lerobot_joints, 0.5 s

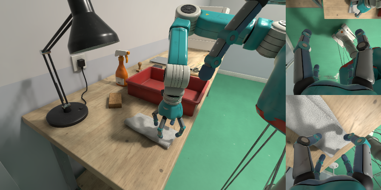R joints 87 62 -102 114 -92 62 118, 408 -254 44, 0 -1 -100, -64 77 -1, 75, tips 0 -46 123, 42 0 123, 0 42 123, -42 0 123. L joints 119 24 -76 70 -62 98 -16, 418 -29 362, 0 0 -100, 0 -100 0, 126, tips 0 73 123, 73 0 123, 0 -73 123, -73 0 123. Torso joints 472. Camera 610 115 422, -23 -83 -50, -97 24 5
{"right_j1.pos": 87.4, "right_j2.pos": 62.3, "right_j3.pos": -102.4, "right_j4.pos": 113.6, "right_j5.pos": -92.0, "right_j6.pos": 61.9, "right_j7.pos": 118.1, "right_grip.pos": 59, "right_thumb_x.pos": 0.0, "right_thumb_y.pos": -45.9, "right_thumb_z.pos": 123.3, "right_index_x.pos": 42.0, "right_index_y.pos": 0.0, "right_index_z.pos": 123.3, "right_middle_x.pos": 0.0, "right_middle_y.pos": 42.3, "right_middle_z.pos": 123.4, "right_ring_x.pos": -41.8, "right_ring_y.pos": 0.0, "right_ring_z.pos": 123.3, "left_j1.pos": 119.4, "left_j2.pos": 24.2, "left_j3.pos": -75.5, "left_j4.pos": 70.1, "left_j5.pos": -61.9, "left_j6.pos": 98.4, "left_j7.pos": -16.3, "left_grip.pos": 100, "left_thumb_x.pos": 0.0, "left_thumb_y.pos": 72.7, "left_thumb_z.pos": 123.1, "left_index_x.pos": 72.8, "left_index_y.pos": 0.0, "left_index_z.pos": 123.1, "left_middle_x.pos": 0.0, "left_middle_y.pos": -72.8, "left_middle_z.pos": 123.1, "left_ring_x.pos": -72.8, "left_ring_y.pos": 0.0, "left_ring_z.pos": 123.1, "t1.pos": 472.2}

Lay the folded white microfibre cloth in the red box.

{"right_j1.pos": 87.0, "right_j2.pos": 61.9, "right_j3.pos": -102.5, "right_j4.pos": 113.6, "right_j5.pos": -92.6, "right_j6.pos": 61.6, "right_j7.pos": 118.7, "right_grip.pos": 46, "right_thumb_x.pos": 0.0, "right_thumb_y.pos": -36.1, "right_thumb_z.pos": 123.4, "right_index_x.pos": 33.7, "right_index_y.pos": 0.0, "right_index_z.pos": 123.3, "right_middle_x.pos": 0.0, "right_middle_y.pos": 33.4, "right_middle_z.pos": 123.4, "right_ring_x.pos": -33.4, "right_ring_y.pos": 0.0, "right_ring_z.pos": 123.4, "left_j1.pos": 119.5, "left_j2.pos": 24.2, "left_j3.pos": -75.5, "left_j4.pos": 70.1, "left_j5.pos": -61.9, "left_j6.pos": 98.4, "left_j7.pos": -16.3, "left_grip.pos": 100, "left_thumb_x.pos": 0.0, "left_thumb_y.pos": 72.7, "left_thumb_z.pos": 123.1, "left_index_x.pos": 72.8, "left_index_y.pos": 0.0, "left_index_z.pos": 123.1, "left_middle_x.pos": 0.0, "left_middle_y.pos": -72.8, "left_middle_z.pos": 123.1, "left_ring_x.pos": -72.8, "left_ring_y.pos": 0.0, "left_ring_z.pos": 123.1, "t1.pos": 472.2}
